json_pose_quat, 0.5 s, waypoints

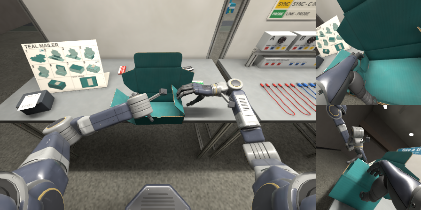R 520 -135 966, -1 69 -72, -1 72 69, 66, tips 15 7 124, 21 87 126, 4 87 125, -13 88 122, -27 90 109. L 495 69 928, 18 -16 -97, -85 -51 -7, 96, tips 15 36 106, 21 -129 107, 4 -130 108, -13 -131 104, -31 -125 84. Base. Head 0 49. Camera 111 -1 1399, 66 0 -75, 0 -100 0
{"right": {"position": [0.520, -0.135, 0.966], "rotation": [0.003, 0.007, -0.927, -0.374], "gripper": 0.066, "thumb": [0.015, 0.007, 0.124], "index": [0.021, 0.087, 0.126], "middle": [0.004, 0.087, 0.125], "ring": [-0.013, 0.088, 0.122], "little": [-0.027, 0.090, 0.109]}, "left": {"position": [0.495, 0.069, 0.928], "rotation": [0.025, 0.862, -0.492, 0.117], "gripper": 0.096, "thumb": [0.015, 0.036, 0.106], "index": [0.021, -0.129, 0.107], "middle": [0.004, -0.130, 0.108], "ring": [-0.013, -0.131, 0.104], "little": [-0.031, -0.125, 0.084]}, "base": [0.000, 0.000, 0.000], "head": [0.001, 0.850]}

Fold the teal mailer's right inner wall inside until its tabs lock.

{"right": {"position": [0.519, -0.118, 0.951], "rotation": [-0.001, 0.009, -0.966, -0.259], "gripper": 0.041, "thumb": [0.015, 0.012, 0.124], "index": [0.021, 0.081, 0.125], "middle": [0.004, 0.081, 0.125], "ring": [-0.013, 0.081, 0.122], "little": [-0.027, 0.084, 0.110]}, "left": {"position": [0.496, 0.069, 0.926], "rotation": [0.026, 0.862, -0.492, 0.116], "thumb": [0.016, 0.036, 0.107], "middle": [0.004, -0.128, 0.109], "ring": [-0.012, -0.131, 0.105], "little": [-0.031, -0.125, 0.085]}, "head": [-0.001, 0.850]}
